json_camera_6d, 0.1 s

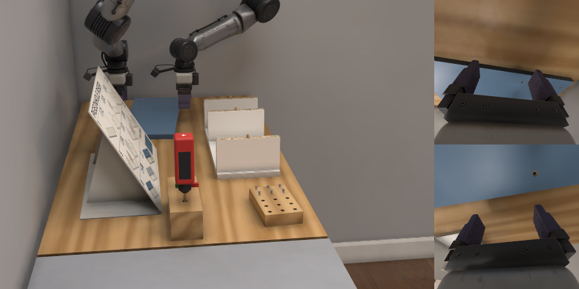R -108 -149 2173, 1 93 36, -1 -36 93, 94. L -329 -146 2173, 1 94 35, -1 -35 94, 94. Base. Camera 1477, -1 -93 -36
{"right": {"position": [-0.108, -0.149, 2.173], "rotation": [-1.000, 0.012, -0.009, -0.013, -0.356, 0.934], "gripper": 0.094}, "left": {"position": [-0.329, -0.146, 2.173], "rotation": [-1.000, 0.015, -0.007, -0.012, -0.354, 0.935], "gripper": 0.094}, "base": [0.000, 0.000, 0.000]}

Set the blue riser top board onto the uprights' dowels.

{"right": {"position": [-0.108, -0.147, 2.174], "rotation": [-1.000, 0.012, -0.008, -0.012, -0.356, 0.934], "gripper": 0.094}, "left": {"position": [-0.329, -0.143, 2.175], "rotation": [-1.000, 0.015, -0.007, -0.012, -0.354, 0.935], "gripper": 0.094}, "base": [0.000, 0.000, 0.000]}
